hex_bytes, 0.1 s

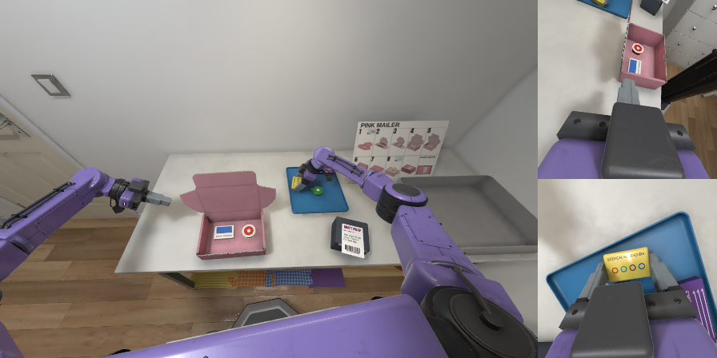R 146 700 554, -40 91 8, 20 1 98, 74. L -363 544 344, 84 54 1, 9 -11 -99, 0. Base. Head -9 50. Camera 726, 0 77 64, 100 0 0

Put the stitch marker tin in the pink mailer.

87077E72B7C67FE887513800800800800800800FFF800800800800800
